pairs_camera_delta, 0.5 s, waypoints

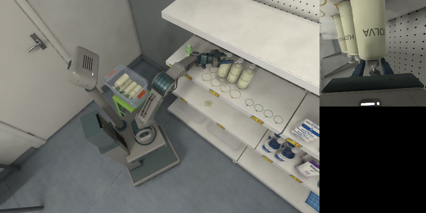R 445 -305 1058, 100 -3 3, -4 -88 47, 46. Base. Camera 1890, -9 -46 -88

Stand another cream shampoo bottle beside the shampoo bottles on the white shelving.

position x=+0 y=+1 z=+0 rotation rx=+1.3 ry=+6.4 rz=+12.5 | base forward=+0 left=+0 turn_left=+0.0
